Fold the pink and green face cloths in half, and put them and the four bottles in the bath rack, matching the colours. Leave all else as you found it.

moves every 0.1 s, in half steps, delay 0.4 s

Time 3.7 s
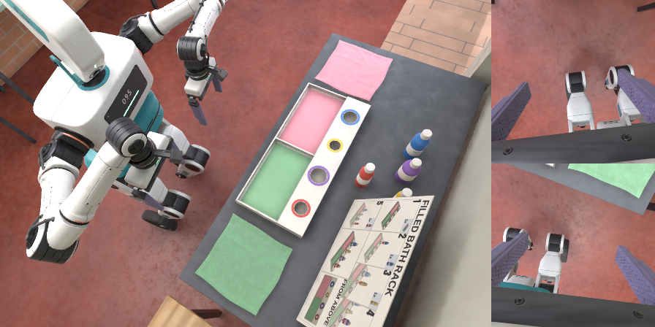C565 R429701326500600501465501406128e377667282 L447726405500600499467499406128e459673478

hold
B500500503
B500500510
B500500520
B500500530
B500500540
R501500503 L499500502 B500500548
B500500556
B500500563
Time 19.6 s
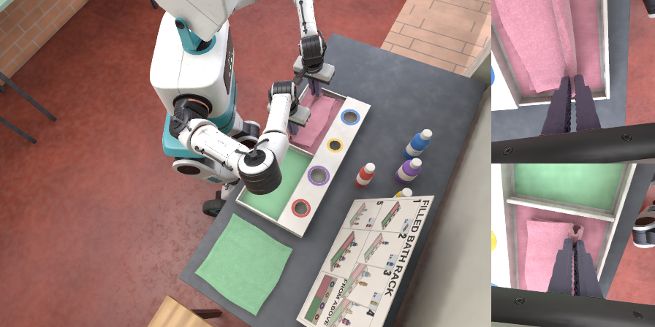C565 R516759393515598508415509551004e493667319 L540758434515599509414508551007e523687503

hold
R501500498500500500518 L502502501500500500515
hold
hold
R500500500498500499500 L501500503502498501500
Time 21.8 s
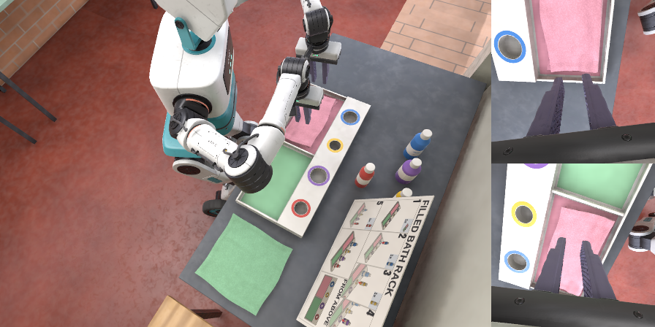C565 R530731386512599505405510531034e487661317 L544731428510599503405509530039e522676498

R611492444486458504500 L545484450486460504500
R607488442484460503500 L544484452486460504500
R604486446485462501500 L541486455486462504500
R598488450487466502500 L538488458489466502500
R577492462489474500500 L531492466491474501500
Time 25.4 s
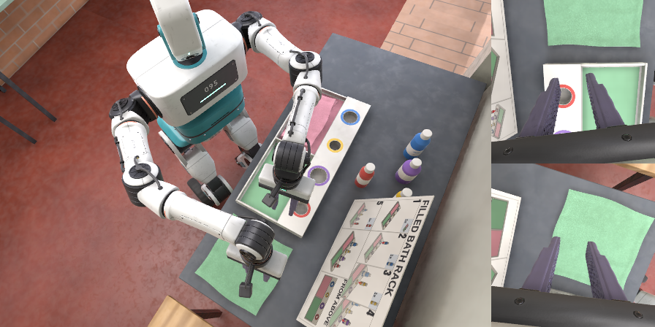C565 R478724266495599487410501544038e419669315 L499723310492599487410499543039e522675389

R502500501 B500500485
R504500501 L504500501
hold
hold
hold
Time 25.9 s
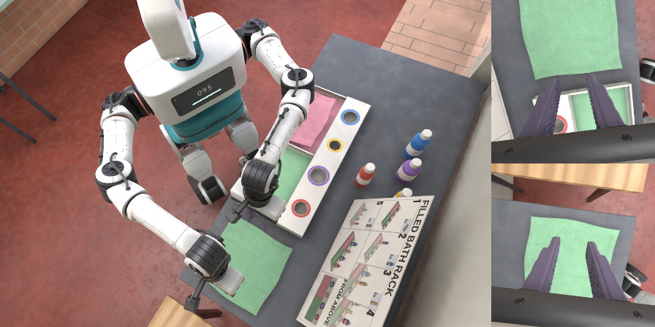C565 R459724262493599487416501554038e406669317 L485723303491599488416499554039e517675379

R500504500 L500504500
R500526500 L500526500
R499554497 L498552499
R498584495 L499580497
R497602497 L499598496
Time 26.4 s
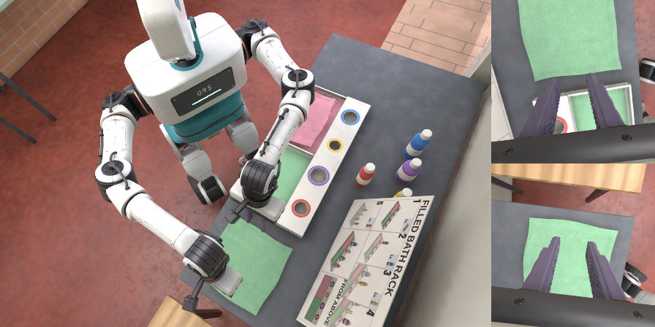C565 R460725262493599487416501554038e407669317 L485723303490599487416499554039e517676379

R496604499 L497606497e512548496
R495596496 L496602499
R496584499 L496590499
R498570499 L499576497500500500500
R501552498 L498556499
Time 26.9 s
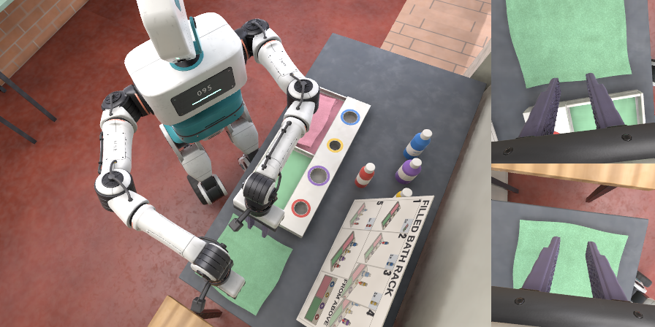C565 R459747262492599487416500554038e403679313 L485746302491599488416499554039e521687378

R502538501 L498536499
R502520501 L498516499
hold
hold
hold
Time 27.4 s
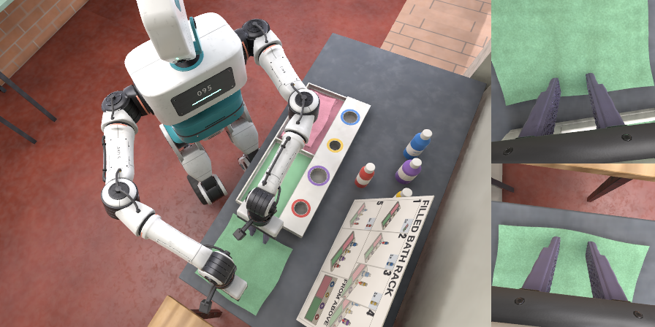C565 R458765261493599487416501554038e402687312 L484764302490599488416498554039e522697378

hold
R500502500 L500502500
R498506499 L500504500
R499508497 L500506500
R499508497 L500508500
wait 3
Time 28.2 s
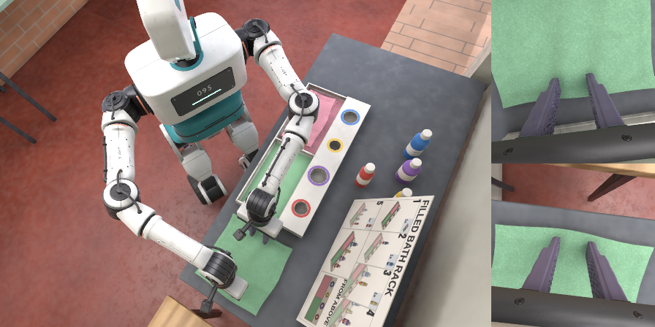C565 R458766261493599487416501554038e402688312 L484765302491599488416499554039e522697378

R499508497500500500490 L500508500502500501490
R499508497500502500490 L500508500502502501490
R499508497500502500490 L500508500500502500490
hold
R498508499500500500490 L500508500500500500490
R498510499500500500490 L500508500502500501490
R499510497500502500490 L500508500502500501490
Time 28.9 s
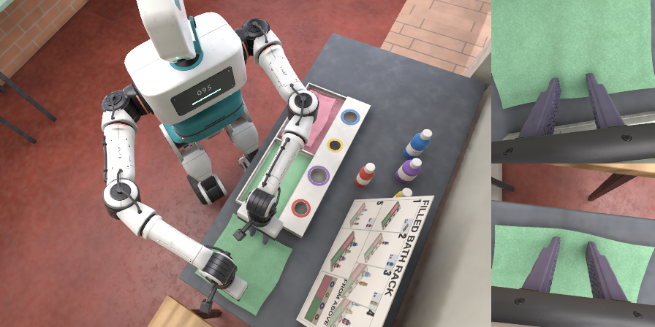C565 R458766261493599487416501555029e402688312 L484765302490599488416499554030e521697378

L500508500500502500500
R501508498499500502490 L500508500500502500490
R501508498499500502490 L500508500502500501490
R500510500500502500493 L500508500502500501490
R498510499500502500494 L500508500500502500494
